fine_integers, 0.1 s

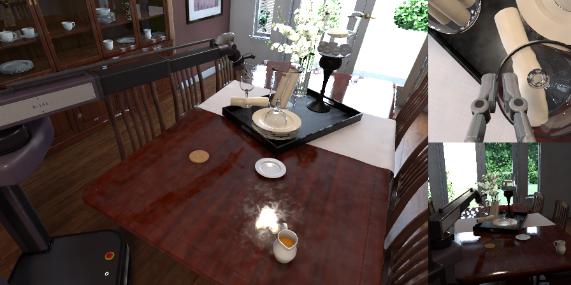R 1061 557 263, 58 -6 -81, -40 -89 -22, 5. Camera 609 -816 819, 15 80 -58, 98 -18 1
106062,55740,26291,-28214,7094,-9338,532

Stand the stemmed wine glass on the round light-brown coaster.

105974,55636,27833,-28312,7119,-9087,0
